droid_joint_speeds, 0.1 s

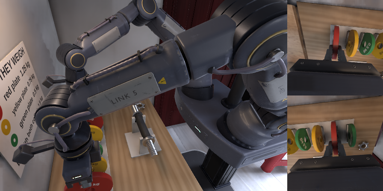R joints -11 57 9 62 -29 70 28, 601 -77 120, 0 0 -100, 0 -100 0, 15. L joints -8 51 -6 66 -17 66 12, 601 179 120, 0 0 -100, 0 -100 0, 15. Torso joints 530. Base. Camera 542 418 521, -27 -78 -57, -95 30 4

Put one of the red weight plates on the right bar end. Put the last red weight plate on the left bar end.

[-0.02, -0.05, 0.01, -0.04, 0.02, 0.09, -0.01, 1.00, -0.03, -0.04, 0.00, -0.03, 0.01, 0.08, 0.00, 1.00, 0.001, 0.000, 0.000, 0.00]
